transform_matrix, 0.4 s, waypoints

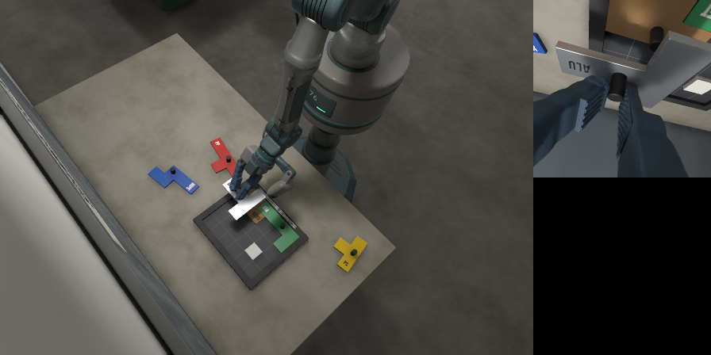R 588 95 102, 63 1 -78, 1 100 3, 15. Base. Camera 878 430 1103, -35 -29 -89, -74 67 7
matrix: -0.776 0.015 0.630 0.588 0.028 1.000 0.012 0.095 -0.630 0.027 -0.777 0.102; gripper: 0.015
base: 0.000 0.000 0.000

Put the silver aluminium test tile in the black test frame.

matrix: -0.775 0.010 0.632 0.614 0.028 0.999 0.018 0.162 -0.632 0.031 -0.774 0.074; gripper: 0.000
